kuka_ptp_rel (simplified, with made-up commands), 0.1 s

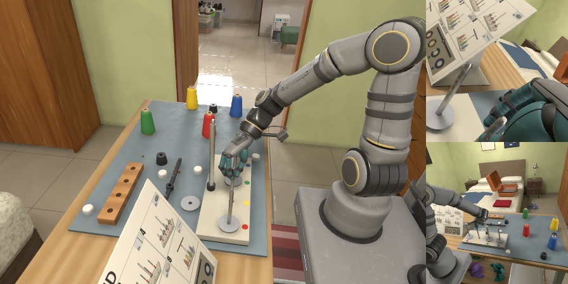R joints 79 5 40 134 56 54 -109, 360 -71 141, 0 23 -97, 83 55 12, 7, tips 12 28 104, 18 48 105, 3 48 105. Torso joints 530. Base. Camera 364 497 662, 8 -80 -59, -99 -11 3

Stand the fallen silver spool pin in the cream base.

GRIP(23.0)
SET_index({index_x 0.1, index_y 1.3, index_z 0.0})
SET_middle({middle_x 0.0, middle_y 1.4, middle_z -0.1})
